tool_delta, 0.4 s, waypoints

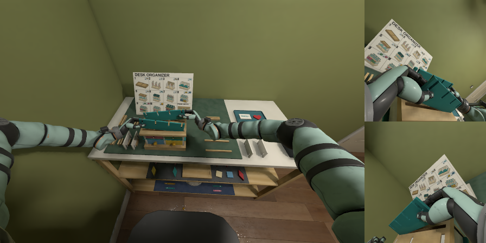R -10 438 474, -100 0 4, 4 0 100, 1, tips 13 32 104, 19 46 105, 3 46 105. L -188 439 410, 100 0 -4, -4 -1 -100, 1, tips 12 -31 104, 17 -45 105, 3 -46 105. Base. Camera 1443, 0 72 69, 100 0 0

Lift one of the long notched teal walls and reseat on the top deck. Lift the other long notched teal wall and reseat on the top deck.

R502500500500499501499t502515494i498490496m501496498 L503500499500499501499t501486495i499509496m500504498 B499500500
